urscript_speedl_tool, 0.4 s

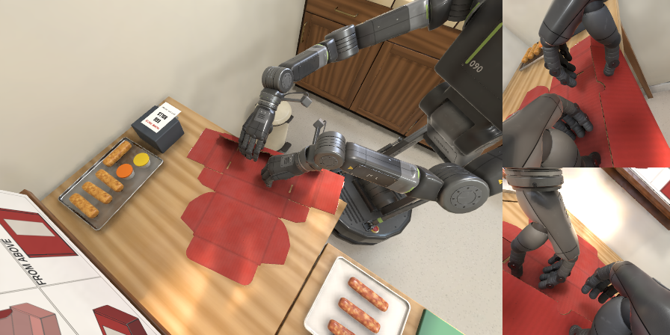R 17 624 400, -13 96 -26, -42 -29 -86, 47, tips 15 18 124, 21 79 125, 4 79 125, -12 80 122, -28 82 109. L 82 661 331, -1 100 0, 99 1 -14, 29, tips 15 -25 124, 21 -70 125, 4 -69 125, -12 -70 122, -28 -72 109. Base. Camera 1539, -1 88 48, 100 1 0

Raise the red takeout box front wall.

speedl(in_tool([-0.001, 0.002, 0.004, 0.03, -0.01, 0.00]), a=5) # right
rq_move(134) # right
set_thumb([0.000, -0.015, 0.004]) # right
set_index([0.000, 0.000, 0.000]) # right
set_middle([0.000, 0.000, 0.000]) # right
set_ring([0.000, 0.000, 0.000]) # right
set_little([0.000, 0.000, 0.000]) # right
speedl(in_tool([0.000, 0.000, 0.000, 0.00, 0.00, 0.00]), a=5) # left
rq_move(169) # left
set_thumb([0.000, 0.004, 0.001]) # left
set_index([-0.001, 0.004, -0.001]) # left
set_middle([0.000, 0.000, 0.000]) # left
set_ring([0.000, 0.000, 0.000]) # left
set_little([0.000, 0.000, 0.000]) # left
set_base([0.000, 0.000, 0.000])
